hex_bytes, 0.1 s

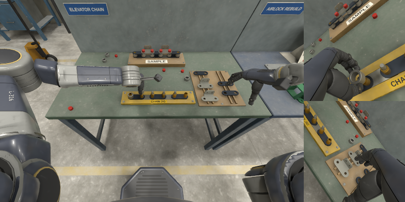R 368 391 325, 0 100 0, -43 0 90, 96, tips 15 -12 123, 21 106 124, 4 106 125, -13 107 122, -28 104 102. L -60 501 434, 2 100 1, 3 1 -100, 25, tips 15 -26 124, 24 -66 125, 6 -66 125, -10 -43 56, -22 -42 51. Base. Head 0 54. Camera 1433, 0 81 58, 100 0 0

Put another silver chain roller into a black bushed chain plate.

8008008008008008000008008008008008008008008008008008008008008008007FD80286E800800800E48800800800800800800800800800800800800800800800800800800800800
